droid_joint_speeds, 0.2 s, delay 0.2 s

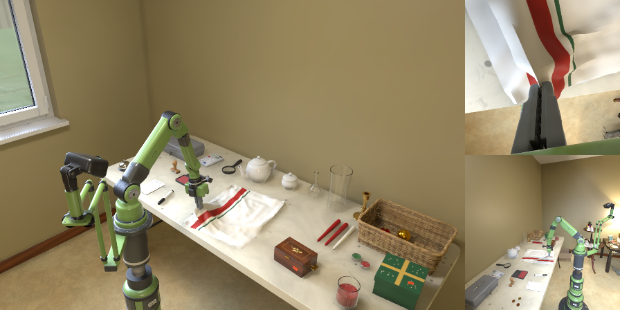R joints -47 43 120 -33 21 13, 269 235 78, 12 -9 -99, 81 -57 14, 2. Camera 363 -1301 1153, 3 89 -45, 100 -4 0

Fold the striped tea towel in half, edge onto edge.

[0.22, -0.28, -0.36, 0.31, 0.79, -0.93, 0.99]
